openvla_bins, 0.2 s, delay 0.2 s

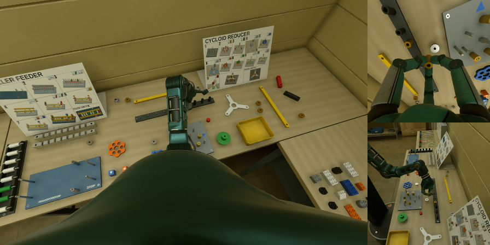R 8 -86 836, 0 47 88, -54 74 -40, 11, tips 0 -13 152, 11 7 152, -13 8 152. Base. Camera 792, 0 -48 -88

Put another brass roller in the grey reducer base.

139 155 118 129 132 135 0 128 128 128 128 128 128 129 128 127 128 128 128
